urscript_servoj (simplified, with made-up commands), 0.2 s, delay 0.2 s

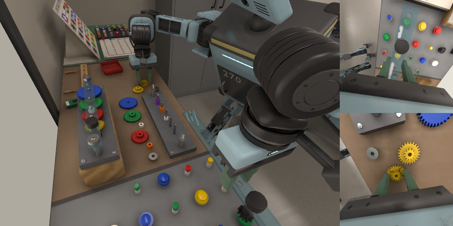R joints 123 74 -84 129 94 -95 -17, 396 -328 22, 0 0 -100, 96 -29 0, 39. L joints 151 38 -104 81 -69 98 115, 570 255 172, 0 0 -100, 96 -30 0, 29. Torso joints 329. Base. Camera 771 291 458, -50 -56 -66, -77 63 5
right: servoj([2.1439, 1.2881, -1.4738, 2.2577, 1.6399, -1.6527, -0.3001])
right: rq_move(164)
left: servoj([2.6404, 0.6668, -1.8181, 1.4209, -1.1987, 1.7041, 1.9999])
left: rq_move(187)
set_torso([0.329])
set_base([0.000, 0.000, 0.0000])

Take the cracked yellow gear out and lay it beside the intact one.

right: servoj([2.1574, 1.2858, -1.4593, 2.2544, 1.6608, -1.6717, -0.2991])
left: rq_move(214)
